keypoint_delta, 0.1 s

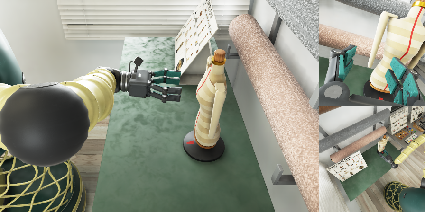R 56 509 675, 100 7 -3, -3 1 -100, 75. Base. Camera 698, 0 66 75, 100 -1 0

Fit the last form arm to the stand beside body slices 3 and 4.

R483463527505522492489521475 B500500500
